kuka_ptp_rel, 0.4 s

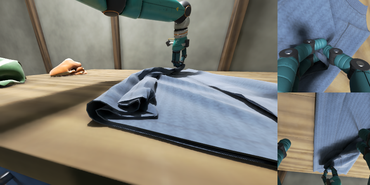R joints 137 62 -59 117 107 -103 -23, 430 -80 1011, 25 5 -97, -38 92 -5, 109, tips 0 -64 146, 12 63 147, -12 62 147. L joints 126 35 -78 47 -98 72 9, 770 60 863, 43 -7 -90, 76 -52 40, 0, tips 0 6 145, 12 -4 146, -12 -6 147. Torso joints 313. Base. Head 25 18. Camera 171 39 878, 86 40 -31, 42 -91 0

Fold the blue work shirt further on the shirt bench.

R: GRIP(109.0)
L: PTP_REL {A1 -0.14, A2 -0.60, A3 -0.04, A4 -0.76, A5 0.03, A6 -0.08, A7 -0.23}
